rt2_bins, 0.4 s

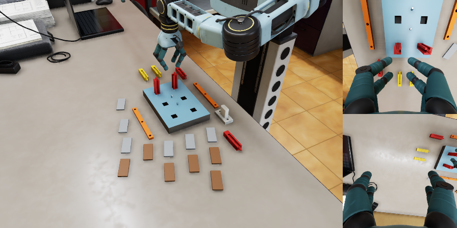R 382 -360 313, 0 0 -100, 0 100 0, 112, tips 19 -66 131, 19 66 131, -19 66 131, -19 -66 131. L 350 -70 127, 0 -3 -100, 99 -17 1, 31, tips 18 24 131, 19 -23 132, -19 -23 131, -19 23 131. Camera 869 690 680, -42 -62 -66, -82 58 -2

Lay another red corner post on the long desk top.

0 128 128 128 128 128 128 0 128 128 128 128 128 128 128 128 128 128 128 128 127 132 127 130 128 128 185 128 128 128 128 128 128 128 128 128 128 128 128
